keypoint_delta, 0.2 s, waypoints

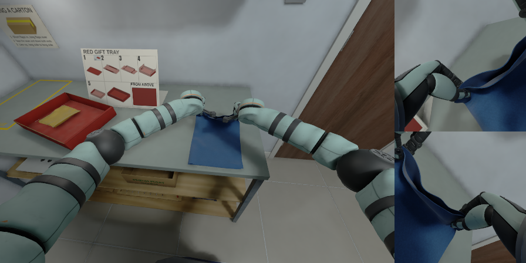R 163 463 517, 1 97 25, 7 -25 96, 0, tips 12 33 106, 19 42 105, 3 42 106. L 8 458 556, 4 97 25, -18 25 -95, 0, tips 13 -30 106, 14 -43 105, 4 -41 107. Base. Head 8 36. Camera 1311, -2 73 68, 100 3 0

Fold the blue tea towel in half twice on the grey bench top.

R500500502501500500501499500t503524490i497487494m501493496 L500500502501500502501500501t502476491i502512494m499509495 B500500500
